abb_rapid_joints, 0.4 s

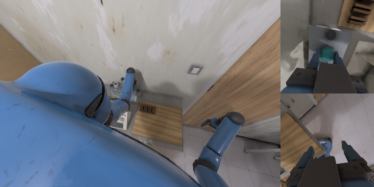R joints 4 20 92 0 -112 -4, 547 -251 216, 0 0 -100, 0 -100 0, 94. L joints 32 26 73 0 -99 -97, 516 483 164, 0 0 -100, -91 -42 0, 44. Torso joints 840. Base. Head 38 55. Camera 87 44 936, 45 35 -82, 62 -79 0
T_ROB_R: MoveAbsJ [4.3,20.1,91.5,0.0,-111.7,-4.3], vmax, fine, tool0;
T_ROB_R: g_MoveTo 94.0;
T_ROB_L: MoveAbsJ [31.5,26.1,72.8,0.0,-99.1,-96.9], vmax, fine, tool0;
T_ROB_L: g_MoveTo 44.4;
Set_torso [840.5];
Set_base [0.0,0.0,0.0];
Set_head [38.0,55.0];

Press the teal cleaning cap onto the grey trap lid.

T_ROB_L: MoveAbsJ [31.6,26.2,71.5,0.0,-97.8,-97.0], vmax, fine, tool0;
T_ROB_L: g_MoveTo 34.4;
